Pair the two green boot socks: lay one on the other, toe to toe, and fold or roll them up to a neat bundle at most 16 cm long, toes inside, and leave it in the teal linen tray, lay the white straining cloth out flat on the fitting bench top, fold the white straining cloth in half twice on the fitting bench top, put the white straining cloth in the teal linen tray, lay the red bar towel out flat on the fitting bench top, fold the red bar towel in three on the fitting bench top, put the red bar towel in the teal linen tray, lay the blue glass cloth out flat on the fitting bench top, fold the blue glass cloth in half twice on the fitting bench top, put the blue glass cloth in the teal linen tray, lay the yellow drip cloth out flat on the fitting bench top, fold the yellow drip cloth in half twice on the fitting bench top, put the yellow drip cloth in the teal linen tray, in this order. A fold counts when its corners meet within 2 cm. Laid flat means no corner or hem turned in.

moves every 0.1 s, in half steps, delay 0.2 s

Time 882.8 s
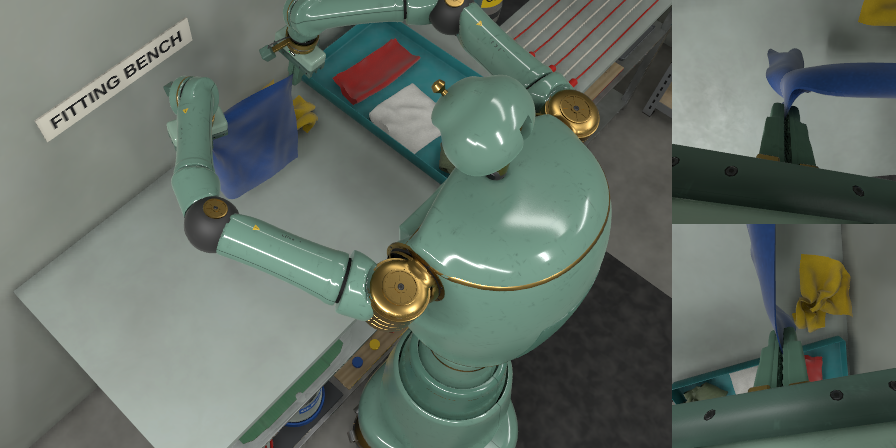C561 R483811514485599508428483567002e571750502 L433811463487599510590507542003e464749379

hold
hold
hold
hold
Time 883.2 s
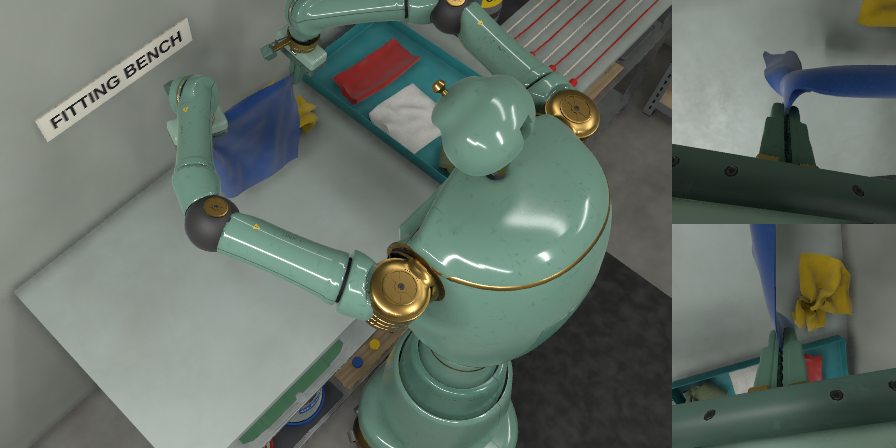C561 R483811514485599508428483567002e571750502 L433811464487599510590507543003e464749380

hold
hold
R517516420
hold
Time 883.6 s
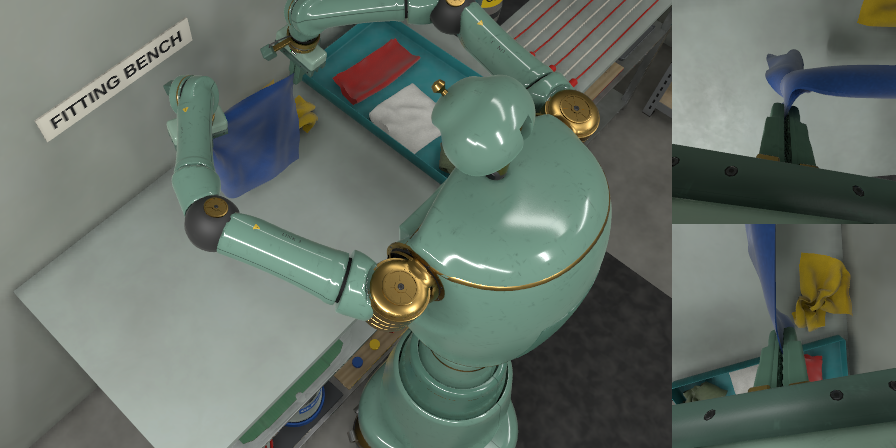C561 R483811514485599508428483567002e571750502 L433811464487599510590507543003e464749380

hold
hold
hold
hold
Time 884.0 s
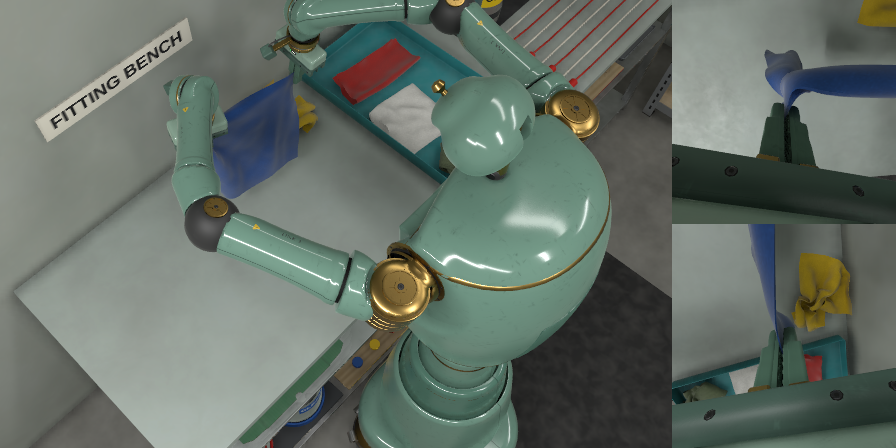C561 R483811515485599508428483567002e571750502 L433811464487599510590507543003e464749380

hold
hold
hold
hold
